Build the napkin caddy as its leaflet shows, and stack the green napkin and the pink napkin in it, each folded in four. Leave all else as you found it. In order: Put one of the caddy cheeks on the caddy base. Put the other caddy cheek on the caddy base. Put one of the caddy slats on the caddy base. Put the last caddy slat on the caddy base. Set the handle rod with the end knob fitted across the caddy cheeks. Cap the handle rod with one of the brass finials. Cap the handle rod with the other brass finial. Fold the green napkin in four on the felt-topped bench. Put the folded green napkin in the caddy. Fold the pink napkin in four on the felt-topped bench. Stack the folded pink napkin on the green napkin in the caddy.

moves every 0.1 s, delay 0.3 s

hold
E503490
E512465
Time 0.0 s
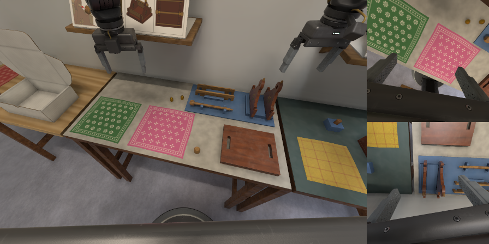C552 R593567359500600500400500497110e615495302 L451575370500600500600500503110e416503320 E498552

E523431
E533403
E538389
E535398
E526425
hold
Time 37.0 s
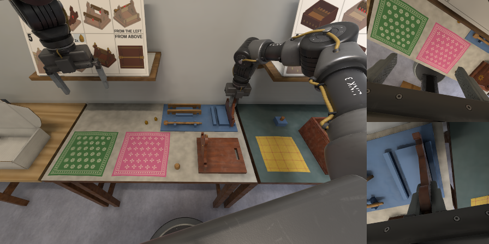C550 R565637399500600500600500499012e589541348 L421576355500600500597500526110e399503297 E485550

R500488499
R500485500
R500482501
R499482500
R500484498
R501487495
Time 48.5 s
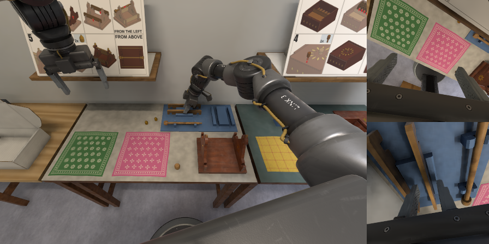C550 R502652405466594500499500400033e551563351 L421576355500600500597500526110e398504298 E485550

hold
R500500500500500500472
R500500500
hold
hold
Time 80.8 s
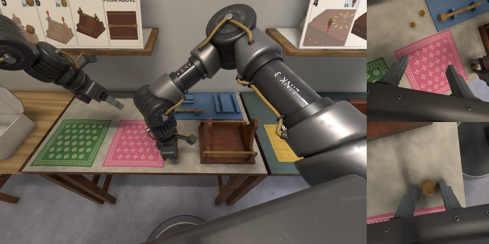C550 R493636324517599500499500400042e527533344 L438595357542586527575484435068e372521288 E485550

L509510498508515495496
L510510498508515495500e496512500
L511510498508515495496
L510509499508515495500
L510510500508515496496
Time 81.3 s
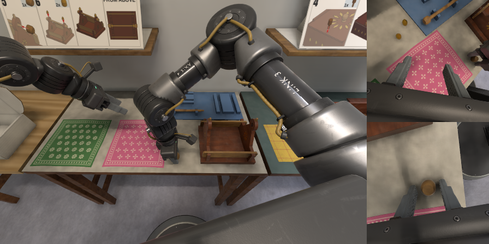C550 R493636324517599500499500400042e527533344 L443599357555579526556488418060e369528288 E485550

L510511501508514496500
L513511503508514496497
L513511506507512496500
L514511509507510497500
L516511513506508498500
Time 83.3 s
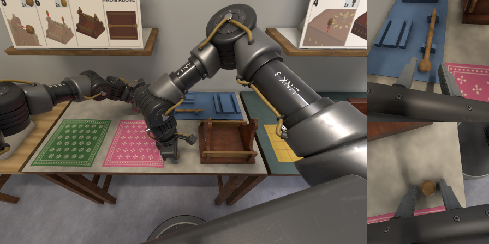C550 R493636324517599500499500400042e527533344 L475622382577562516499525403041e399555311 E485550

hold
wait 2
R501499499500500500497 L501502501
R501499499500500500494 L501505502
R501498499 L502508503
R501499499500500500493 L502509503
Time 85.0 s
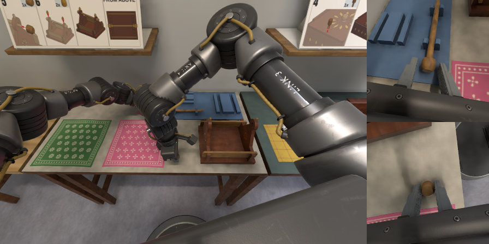C550 R493635323517599500499500400025e528533344 L477630384577562516499526403039e405561313 E485550

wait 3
L500500500500500500494
L501500499500500500490
hold
hold
L500500500
L500500500500500500495
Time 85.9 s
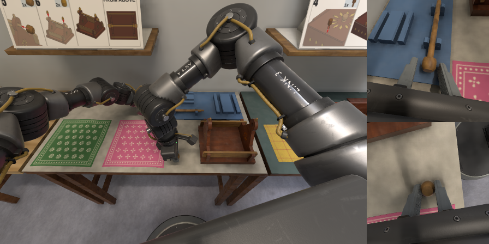C550 R493635323517599500499500400025e528533344 L477631384577562516499526403039e405561313 E485550

hold
L500500500500500500492
hold
L500500500500500500490
hold
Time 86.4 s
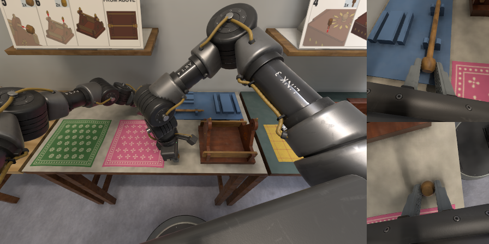C550 R493635323517599500499500400025e528533344 L477631384577562516499526403025e405561313 E485550

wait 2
R500495500
R500490500
R499484500e500484496
R499479499
R499476500
R500474501500500501500
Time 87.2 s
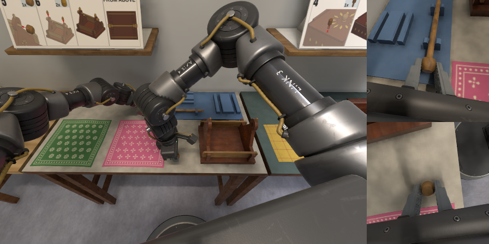C550 R493633323517599500499500400025e528530344 L477631384577562516499526403025e405561313 E485550

R501468505500500502500
R502462508500501504500
R503457509500501505500 L500496500
R503456509500500506500 L500493500
R503454508500500506500e531467492 L500489500
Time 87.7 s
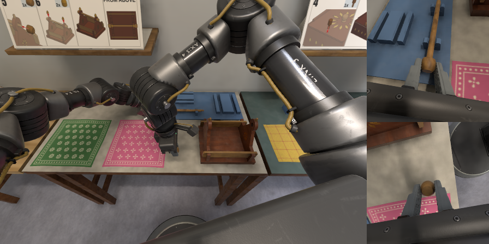C550 R493619325515599500499500400025e534518342 L477631384577562516499526403025e405562313 E485550

R503454507500500506500 L500488499e497489500
R505456507500500507500 L500488499e497489500
R510460508499500508500 L499489498e496490500
R519469510499500510500 L499490497
R528477510500500512500 L497490495
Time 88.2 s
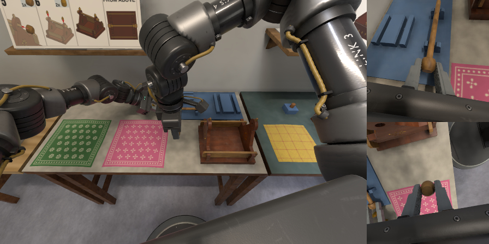C550 R495597329504600500499500400025e550503339 L477627384576562516499526403025e404557313 E485550

R537486509500500515500 L493490490
R543490508500500516500 L488490485
R546493509500500517500 L484490480
R546492510500500517500e589528477 L482490478
R547491510500500517500e586532468 L481488477
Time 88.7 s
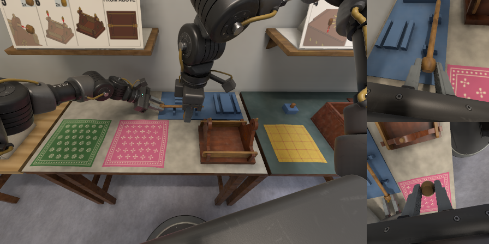C550 R507584333483599500499500400025e584504337 L475622381576562517500526403025e398553311 E485550

R546490509500500517500 L483488476499501499500
R547490510500500517500 L486487476
R548491512500500517500 L490487475
R547494511500500517500 L494487474
R545498507500500517500 L496487473
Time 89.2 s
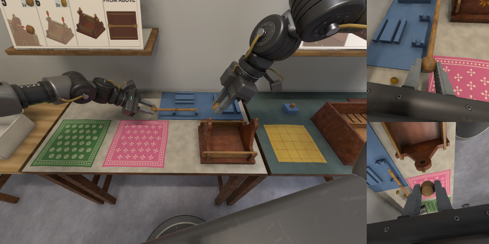C550 R530580338455589500499500400025e626521321 L466616370577562516500526403025e384547303 E485550

R540503503500500517500 L498487472e484487486
R536507500500501516500 L499488472
R533509498500501517500 L502488472
R533510496500500517500 L504488472
R533510495501500517500 L503487472
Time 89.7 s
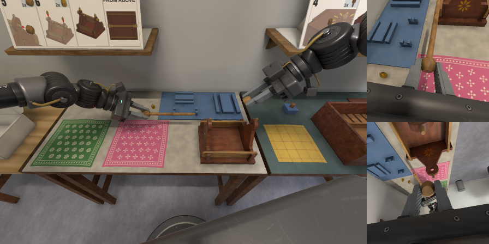C550 R552579342431572500499500400025e648543296 L463610357577562516499526403025e374541296 E485550

R532510494501500517500e511526461 L502488473
R532511494500500517500e506525465 L503490477
R532512493500500517500 L505493484
R529513494500500516500 L507496491
R524513495500500514500 L509498495
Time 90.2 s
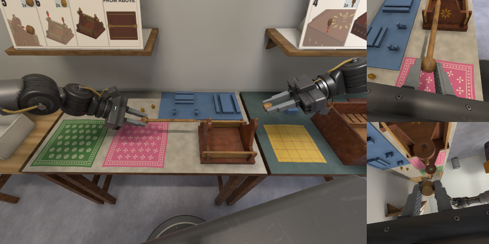C550 R569583339413549501499500400025e654557276 L465604343577562516500526403025e368538290 E485550

R515513498500500511500 L509499497
R507513500500500508500 L508500498
R500517500499500506500 L505500498
R497520500500500504500
R495522500500500504500
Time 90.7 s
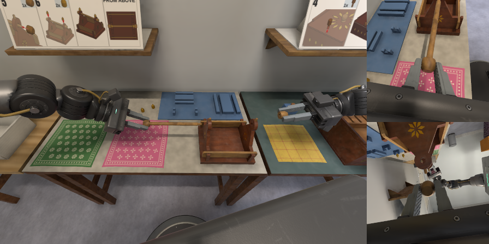C550 R581590337403526501499500400025e655562268 L468603340577562516499525403025e369537290 E485550

R494521500500501503500
R495517501500501503500
R496512501
R498507500500500501500e500496504
hold
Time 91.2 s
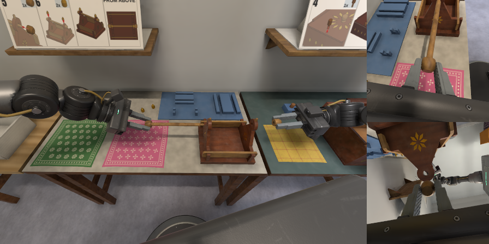C550 R579600337402519501499500400025e655563270 L470603339577562516499525403025e369537290 E485550

hold
hold
hold
L500500501
L501501501
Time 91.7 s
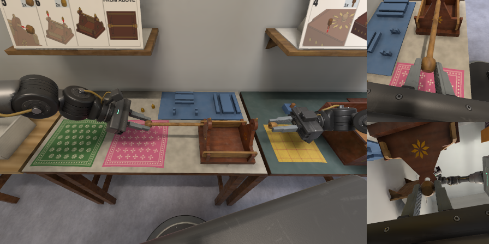C550 R578602337402517501499500400025e655561271 L470602339577562516499525403025e369537290 E485550

L502501501500499501500e504497503
L503501501e504496503
L503500501e504498503
L503500501e502500502
Le501499501
R500500500
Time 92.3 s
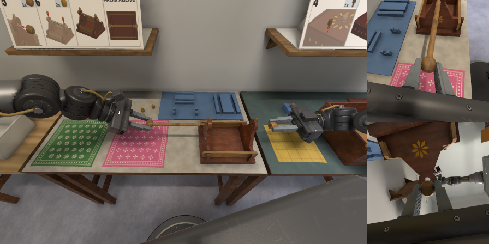C550 R578602337402517501499500400025e655562271 L470603340576563516500525403025e370537291 E485550

L502500500
L504500499
L504500500
L504500500
L504500500
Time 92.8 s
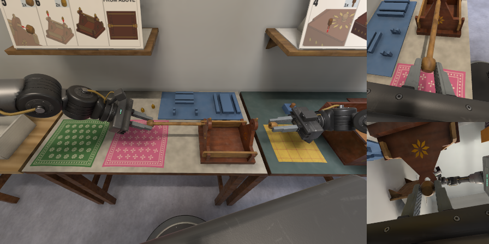C550 R578602337402517501499500400025e655561271 L471603340576563516500525403025e371536292 E485550

L505500499
L505500500
L505500500
L505500500
L505500500
